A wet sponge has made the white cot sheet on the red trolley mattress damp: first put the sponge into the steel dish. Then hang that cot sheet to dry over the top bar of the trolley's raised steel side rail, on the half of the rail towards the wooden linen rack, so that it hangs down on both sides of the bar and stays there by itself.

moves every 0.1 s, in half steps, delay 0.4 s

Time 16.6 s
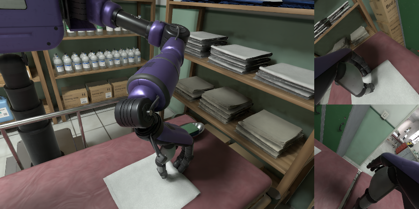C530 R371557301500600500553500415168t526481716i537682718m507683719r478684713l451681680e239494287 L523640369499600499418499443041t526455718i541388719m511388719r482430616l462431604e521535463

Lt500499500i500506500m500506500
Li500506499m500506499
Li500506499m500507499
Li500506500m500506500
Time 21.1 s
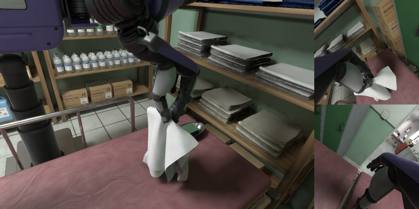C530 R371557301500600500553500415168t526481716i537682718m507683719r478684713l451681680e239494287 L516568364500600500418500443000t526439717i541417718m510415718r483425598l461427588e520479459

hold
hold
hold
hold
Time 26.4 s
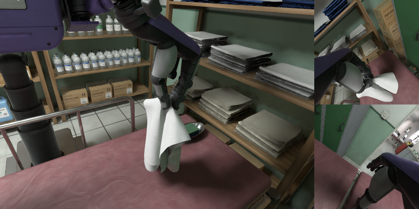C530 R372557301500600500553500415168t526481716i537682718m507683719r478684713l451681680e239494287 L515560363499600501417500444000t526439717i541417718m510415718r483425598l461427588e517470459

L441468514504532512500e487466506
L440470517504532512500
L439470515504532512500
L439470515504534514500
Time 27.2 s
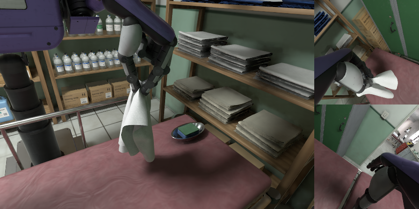C530 R372557301500600500553500415168t526481716i537682718m507683719r478684713l451681680e239494287 L491549369488599507402489486000t526439717i541417718m510415718r483425598l461427588e514452470

L437470513504534514500
L437470513502534514500
L439470515502532514500
L439470513502532514500
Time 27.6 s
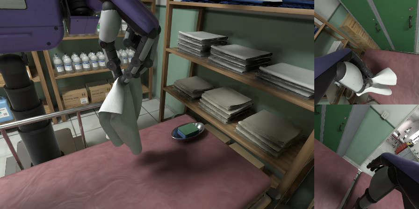C530 R372557301500600500553500415168t526481716i537682718m507683719r478684713l451681680e239494287 L478543372483598512402482511000t526439717i541417718m510416718r483425598l461427588e515450474

L437470513502532516500
L437472513504532516500
L439472513502534514500e501508490
L437470513502534514500
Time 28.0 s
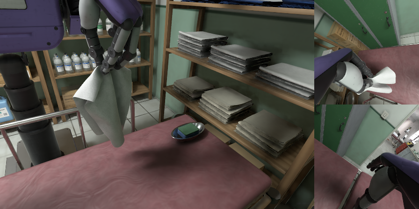C530 R372557301500600500553500415168t526481716i537682718m507683719r478684713l451681680e239494287 L465537375480596519410474535000t526439717i541416718m510416718r483425598l461427588e515449477

L435468513502532516500
L432470518502532516500
L427472527504532516500
L419474540506528515500e499506482
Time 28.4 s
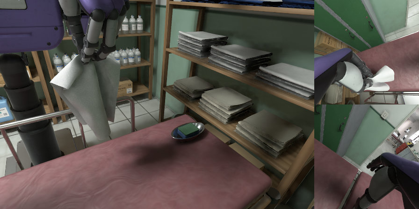C530 R372557301500600500553500415168t526481716i537682718m507683719r478684713l451681680e239494287 L453533378478594526422467553000t526439717i541416718m510416718r483425598l461427588e515449477

L415476553507524517500e500508484
L416482563508518515500e500506486
L421488570510512513500e500506486
L424492574512508512500e500506488
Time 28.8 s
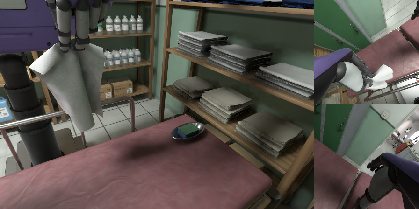C530 R372557301500600500553500415168t526481716i537682718m507683719r478684713l451681680e239494287 L436526384478591535443459571000t526439717i541416718m510416718r483425598l461427588e514448476

L426494577512504512500e500506488
L429496581514500512500e505516481
L431500581514500510500e507520477
L436516576514500510500
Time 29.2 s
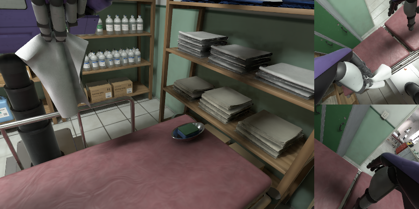C530 R372557301500600500553500415168t526481716i537682718m507683719r478684713l451681680e239494287 L419524399476587542454451574000t526439717i541416718m510416718r483425598l461427588e512445476

L441536567514500510500
L460566544
L482590519509500507500e516554459
L496602503507500505500
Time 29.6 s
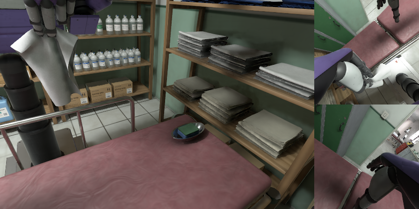C530 R372557301500600500553500415168t526481716i537682718m507683719r478684713l451681680e239494287 L406524415472584547456446572000t526439717i541416718m510416718r483425598l461427588e511444476

L501606496
L501606496
L503604493e520566471
L510598482e516562473
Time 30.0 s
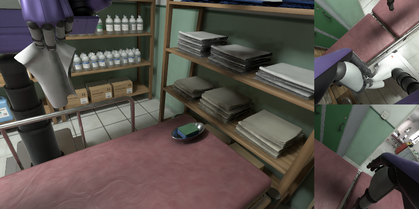C530 R372557301500600500553500415168t526481716i537682718m507683719r478684713l451681680e239494287 L399543423470580552459440568000t526439717i541416718m510416718r483425598l461427588e512450468

L518590471e515562478
L526572458
L535552447
L539534436
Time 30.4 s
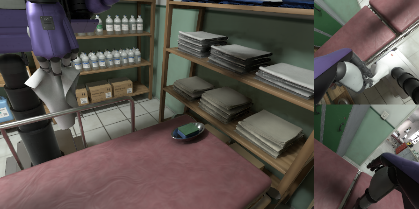C530 R371557301500600500553500415168t526481716i537682718m507683719r478684713l451681680e239494287 L400563421469578554460438567000t526439717i541416718m510416718r483425598l461427588e515460462

L541526434
L541528434e505526491
L539532436e505526489
L534542445e502532484
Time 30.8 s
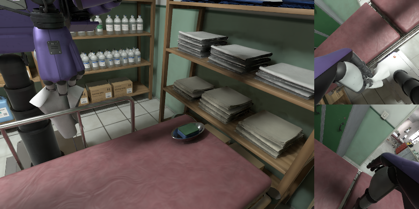C530 R372557301500600500553500415168t526481716i537682718m507683719r478684713l451681680e239494287 L406577411468578554460437567000t526439717i541416718m510416718r483425598l461427588e517470458

L528550456
L521558467
L516560473
L512564482
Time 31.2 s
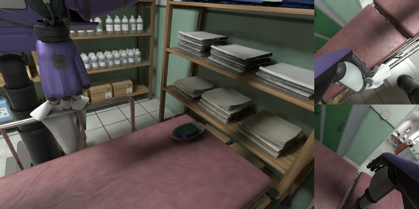C530 R371557301500600500553500415168t526481716i537682718m507683719r478684713l451681680e239494287 L416585396468578554460437567000t526439717i541416718m510416718r483425598l461427588e518477455

L508564489e500538484
L502562500
L497558507
L493552511
